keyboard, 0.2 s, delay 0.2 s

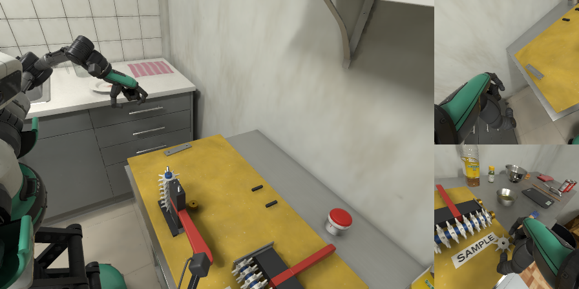R 60 532 117, 19 93 32, 86 0 -52, 29, tips 16 17 107, 16 78 107, 7 44 74, -10 40 66, -21 39 59. L -278 403 741, 0 100 0, -87 0 -49, 28, tips 16 -17 107, 16 -77 107, 6 -44 74, -10 -40 66, -22 -39 60. Base. Camera 613, 3 59 81, 100 -6 0

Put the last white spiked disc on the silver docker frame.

R> d1 f7 x6 thumb 1 5 0 index 1 -4 1 L> x1
